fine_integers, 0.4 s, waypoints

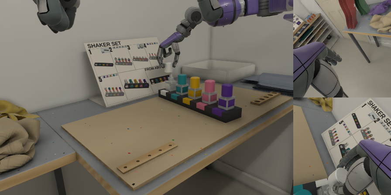R 493 -454 160, 1 0 -100, 100 2 1, 28, tips 15 25 124, 24 68 126, 6 68 126, -10 43 56. L 430 329 331, 0 0 -100, -94 -34 0, 96, tips 15 12 123, 21 -106 124, 4 -106 125, -13 -107 122. Base. Camera 388 512 318, 20 -93 -30, -98 -20 -5
49326,-45439,15977,21942,22458,136,2782,1529,2535,12397,2370,6843,12552,587,6792,12558,-990,4307,5567,43029,32938,33141,-25637,18080,17,9600,1503,1201,12308,2110,-10567,12423,399,-10621,12530,-1254,-10691,12154,0,0,0

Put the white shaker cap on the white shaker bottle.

48717,-46939,15340,21881,22522,41,1289,1616,4189,11921,2282,5902,12324,585,5836,12244,-987,4269,5599,43007,32967,33176,-25632,18074,30,9600,1502,1201,12308,2111,-10568,12423,399,-10621,12529,-1255,-10691,12154,-34,-40,-3
